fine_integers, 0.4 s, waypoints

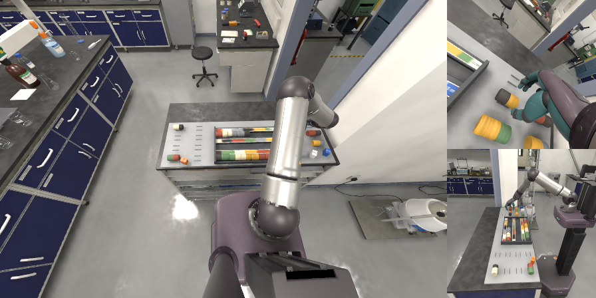R 561 -326 79, 0 0 -100, 100 -2 0, 50, tips 15 14 124, 24 79 125, 7 79 125, -10 40 66, -22 39 59. Base. Camera 10 150 797, 51 -2 -86, -4 -100 0
56065,-32551,7909,-22410,-21987,-25,4986,1530,1424,12441,2362,7895,12547,666,7925,12529,-978,4024,6599,-2174,3889,5933,0,0,0

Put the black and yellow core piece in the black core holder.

56192,-31686,7018,-22351,-22122,83,3689,1530,2124,12391,2362,7545,12497,666,7575,12479,-981,4027,6565,-2064,3890,5885,-1,-4,0
